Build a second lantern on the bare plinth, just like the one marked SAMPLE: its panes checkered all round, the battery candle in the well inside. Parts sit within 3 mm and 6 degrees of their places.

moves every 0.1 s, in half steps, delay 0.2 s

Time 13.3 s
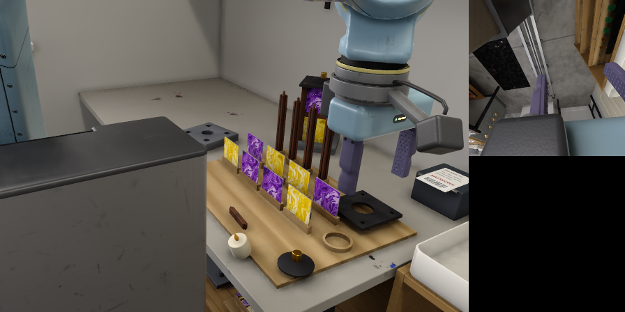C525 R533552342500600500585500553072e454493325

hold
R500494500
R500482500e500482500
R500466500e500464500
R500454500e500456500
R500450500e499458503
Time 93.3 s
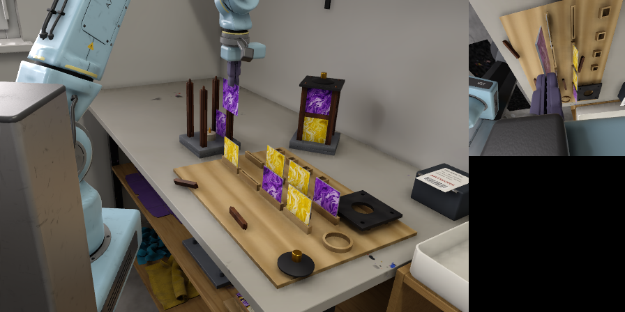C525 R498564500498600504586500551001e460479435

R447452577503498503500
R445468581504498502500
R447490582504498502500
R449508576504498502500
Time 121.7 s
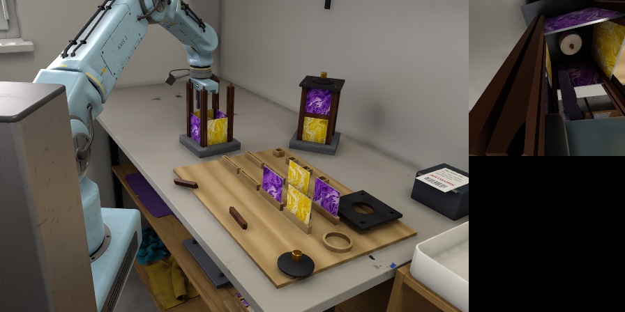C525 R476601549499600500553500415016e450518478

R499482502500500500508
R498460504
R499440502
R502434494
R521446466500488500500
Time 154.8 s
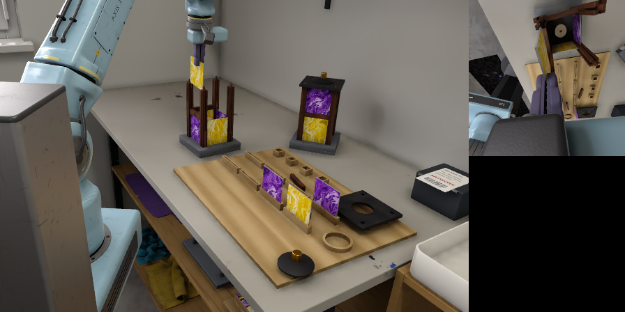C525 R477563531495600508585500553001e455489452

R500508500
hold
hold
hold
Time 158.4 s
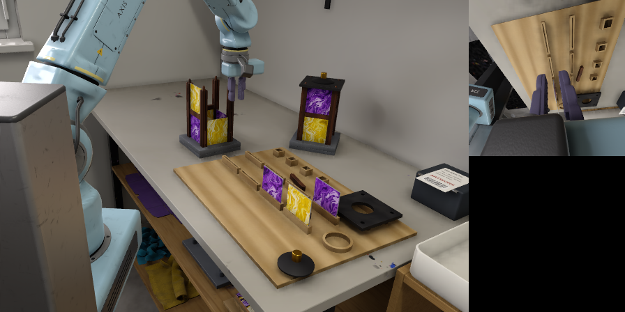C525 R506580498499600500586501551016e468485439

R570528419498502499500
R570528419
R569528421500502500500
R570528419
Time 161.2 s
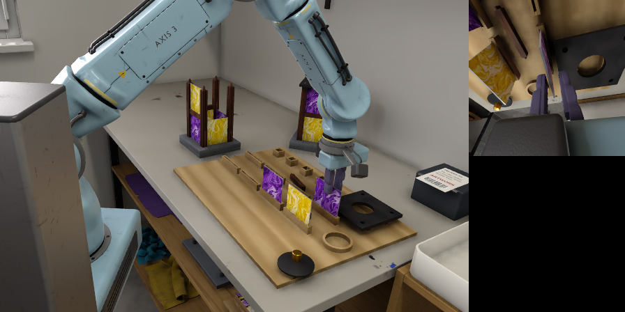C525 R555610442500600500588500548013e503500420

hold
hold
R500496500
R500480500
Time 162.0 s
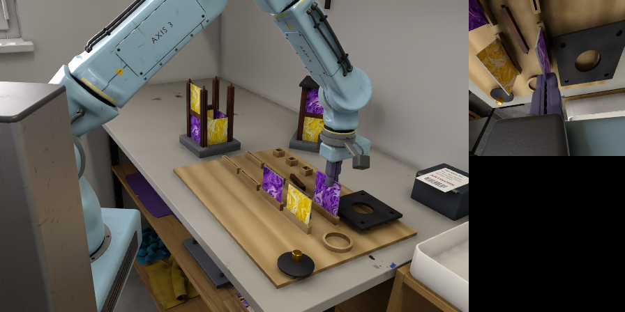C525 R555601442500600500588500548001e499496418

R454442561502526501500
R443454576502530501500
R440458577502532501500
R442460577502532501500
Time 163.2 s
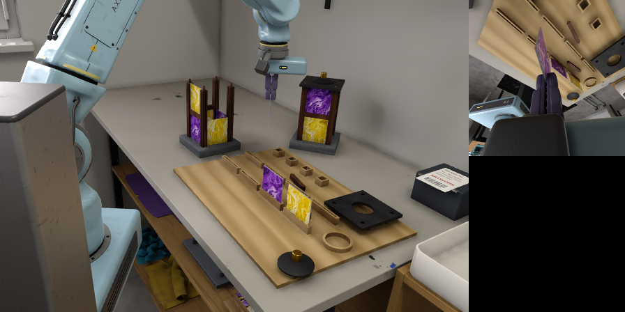C525 R520569488501600504599500483001e466482436

R442460577502532501500
R442462577502532501500
R440462578503532499500
R440466578503532499500
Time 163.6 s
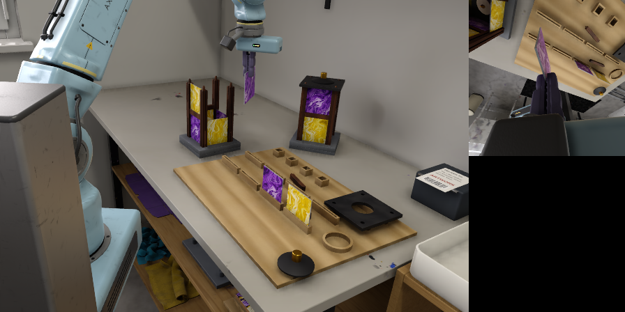C525 R506559507502600505590500456001e458483442

R441472581503532499500
R440482583503532499500
R437490584503534499500
R437500584503534499500
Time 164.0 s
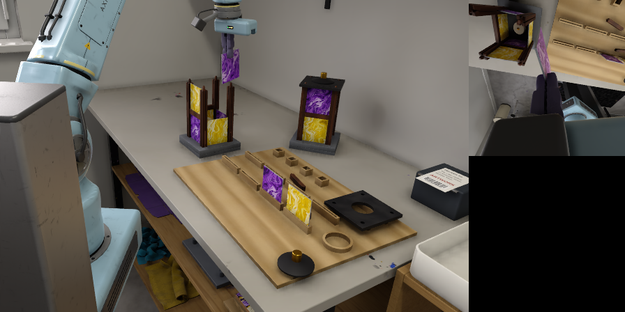C525 R494554523505600505578500438001e451487451

R438506582503532499500
R440510578502530501500
R449512567500526500500
R467518547501518498500
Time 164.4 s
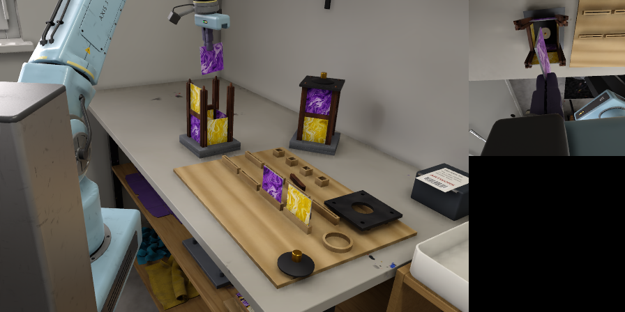C525 R479555543507600505558500419001e445497464

R483524525
R494518508502502501500
R500512500
hold
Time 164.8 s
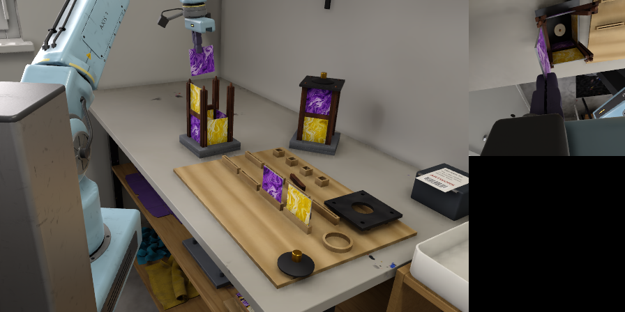C525 R475559548507600505553500415001e442503469

hold
R500500500
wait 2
R502504501
R502510501
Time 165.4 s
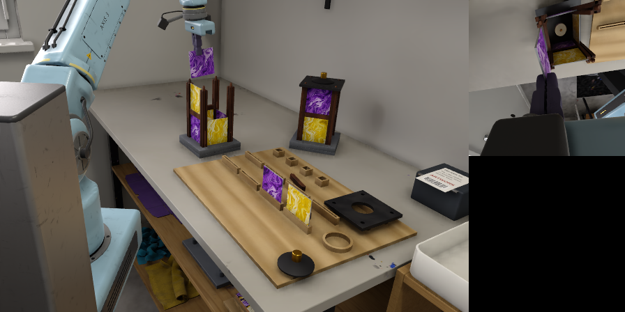C525 R475559548507600505553500415001e442503469

R502512501
R500510500
R500510500
R500510500
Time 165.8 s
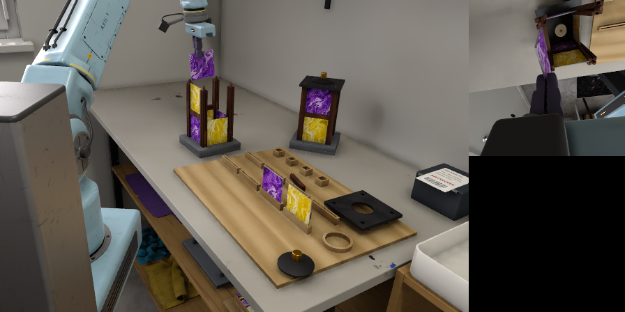C525 R475562548507600505553500415001e443503469

R498506499
R498504499
R498506499
R500508500
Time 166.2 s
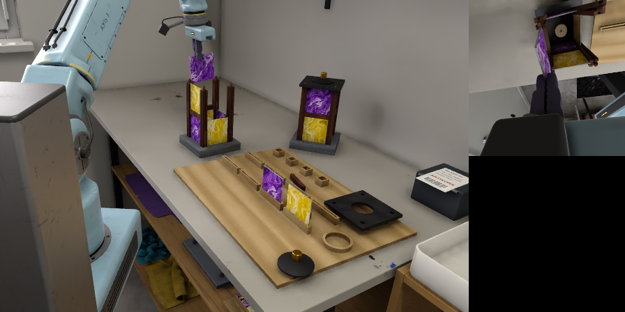C525 R475563548507600505553500415001e442503469

R500508500
R500506500
R500504500
hold
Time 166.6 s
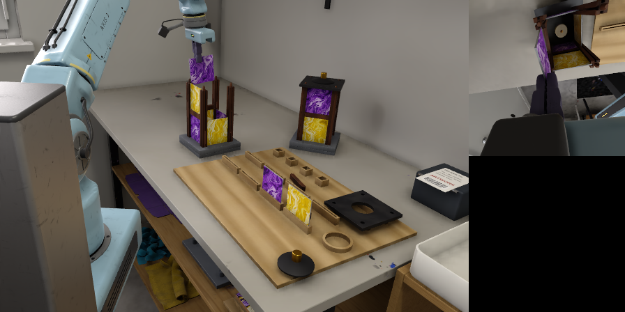C525 R475565548507600505553500415001e442503470

hold
R506510502494502508500
R510522507488502517500
R510546507492500514500
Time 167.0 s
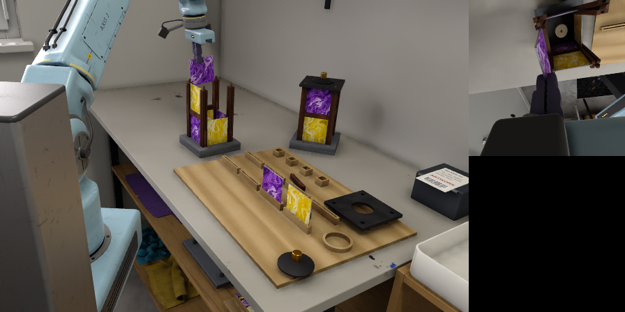C525 R475565548505600503553500415001e444505471

R504562502
R498562499
R497554501
R500536500
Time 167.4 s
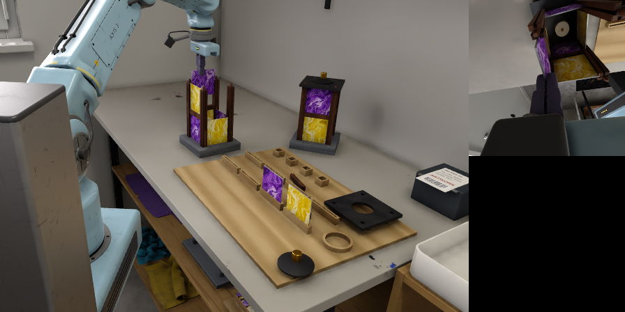C525 R477577548499600499553500415001e447511474

R498520499
R500508500
hold
hold
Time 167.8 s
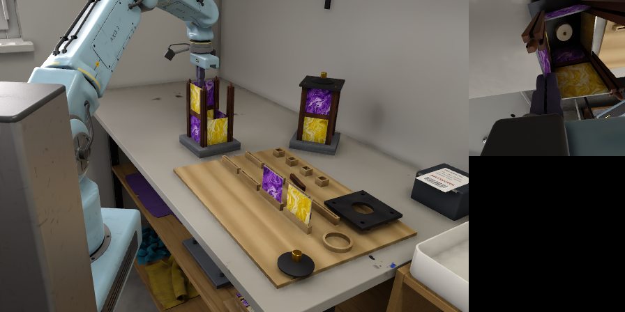C525 R476583549499600500553500415001e447512475

R500502500500500500510
hold
hold
hold
hold
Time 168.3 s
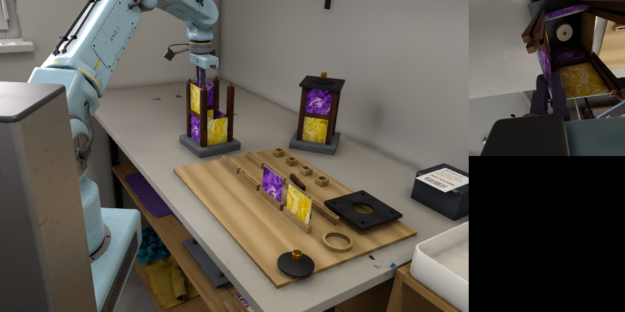C525 R476583549499600500553500415015e447513475

hold
R499482502500500500508
R500460500
R508440492500496500500
R518436479500488500500
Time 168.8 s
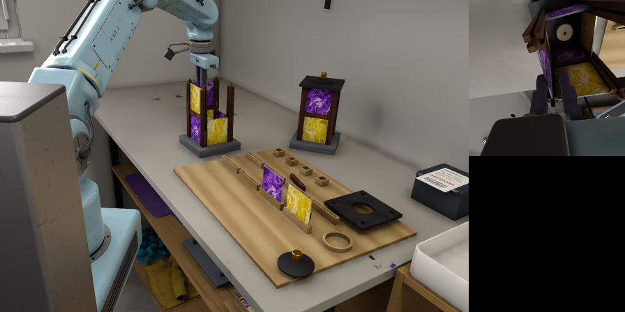C525 R476580549499600500553500415018e447511475

R538474458500478500500
R558520438498468499500
R565540430498464499500
R565542426500462500500
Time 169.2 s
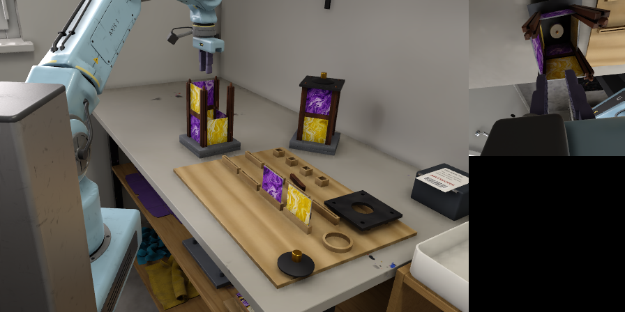C525 R482572542499600500563500422024e451504468

R565542426500462500500
R566542428500462500500
R565542430500464500500
R564542428501464498500
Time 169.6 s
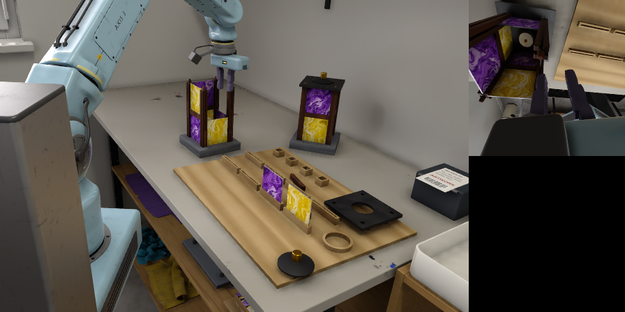C525 R497582526499600499583500444024e460499461

R563542429501464498500
R563542429500464500500
R566542428498464499500
R567544427498462499500
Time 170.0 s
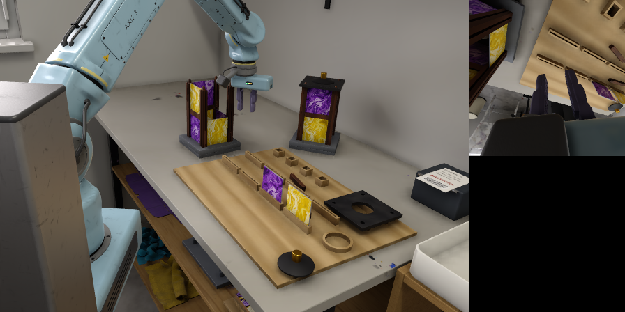C525 R511591510500600500595500469024e471497454

R564542428500462500500
R564542428500464500500
R564542428500464500500
R566544428500462500500
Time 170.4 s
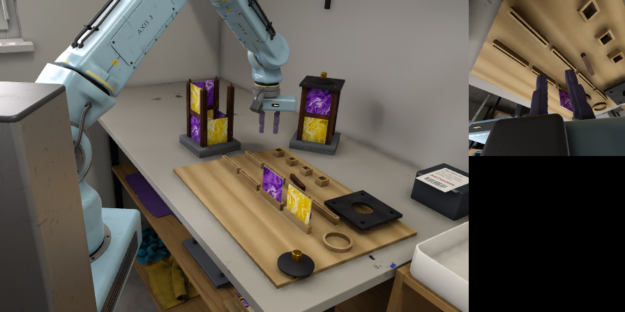C525 R526601494500600499600500498024e483499447

R563542431500466500500
R554540441501470498500
R534538462501480498500
R513532484500492500500
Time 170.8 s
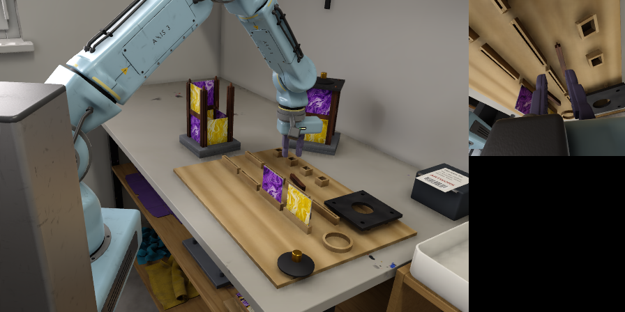C525 R540610479500600500597500524024e496504439

R503518497
hold
R500500500
hold
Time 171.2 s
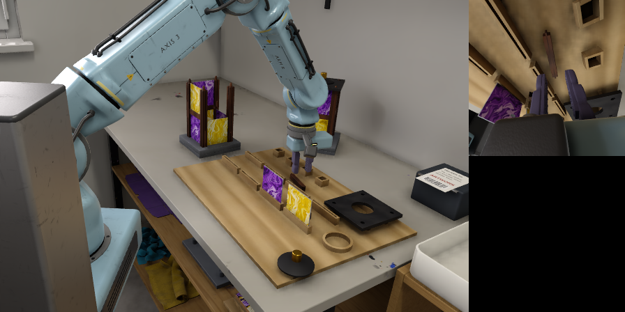C525 R543616476500600500595500531024e498507438

R500502500
R501512498
R501524498
R500530500
R502530501
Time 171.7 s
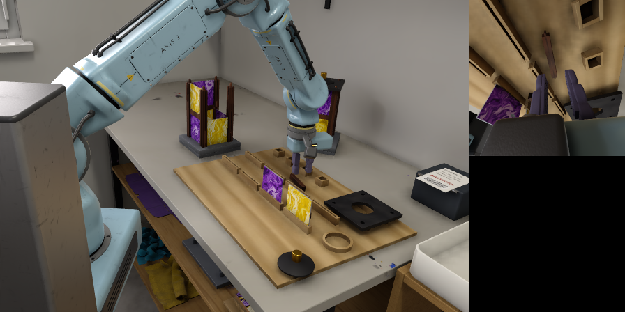C525 R543617475500600500595500531024e499508439

R502526501
R503522499
R502510501
hold
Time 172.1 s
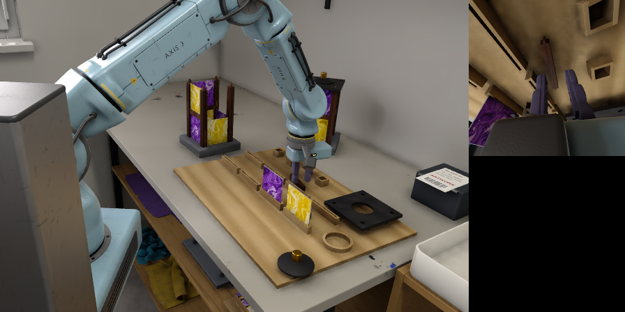C525 R543624475500600500595500531024e501512440

R500500500
hold
R500500500500500500476
hold
hold
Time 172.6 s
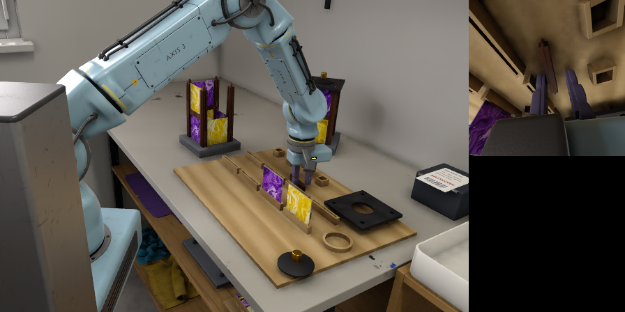C525 R543624475500600500595500530024e502512440

hold
hold
hold
R500498500
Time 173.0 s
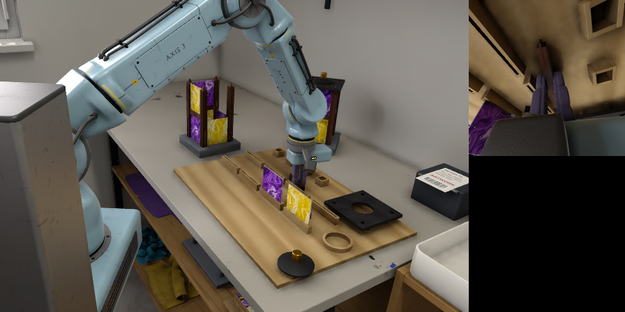C525 R543624476500600500595500531009e502512440

R500482500
R496462505
R481446522502496501500
R467436545502494501500
R459434559502494501500
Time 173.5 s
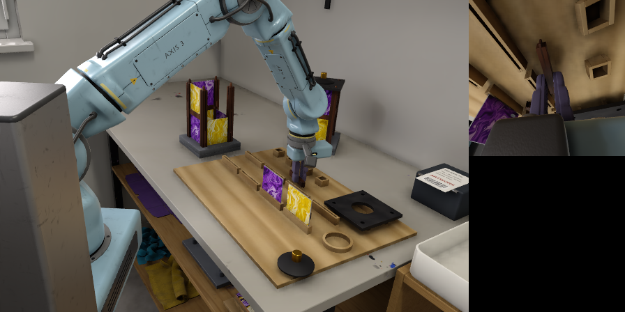C525 R543619476500600500595500531009e499508439

R454434565502494501500
R452434566502492501500
R452434564504492502500
R454434565504492502500
